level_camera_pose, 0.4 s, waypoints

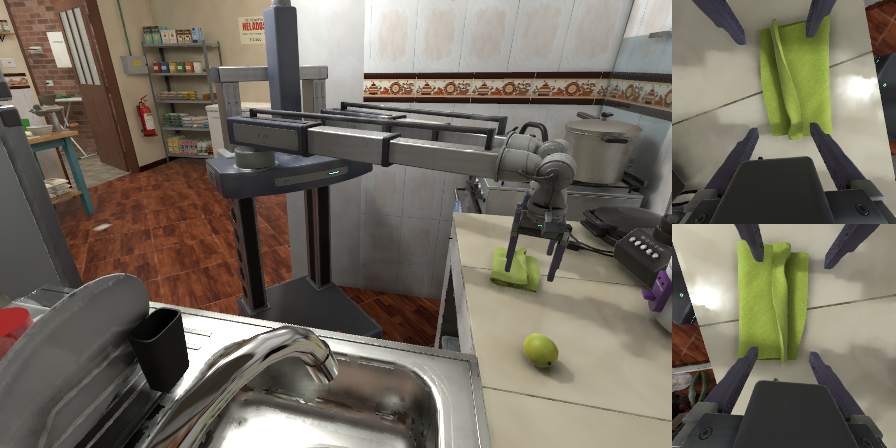R 436 431 668, 4 100 7, 88 0 -47, 75. L 497 431 782, -4 100 -7, -88 0 47, 75. Camera 474, 0 42 91, 100 1 0
R609608417504600507588500453075 L624608445496600493412500547075

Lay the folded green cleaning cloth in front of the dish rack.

R610607425516598507588489453070 L618607440503599483412511546070
